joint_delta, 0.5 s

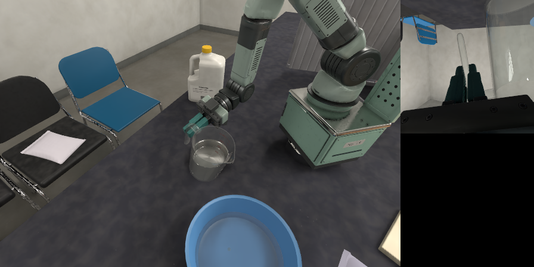R joints 3 44 -7 134 -36 -73 -6, 518 6 230, 86 41 -30, -48 86 -20, 9. Camera 593 459 651, -17 -71 -69, -97 23 0

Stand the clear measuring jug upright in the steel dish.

R623551465472324456593491
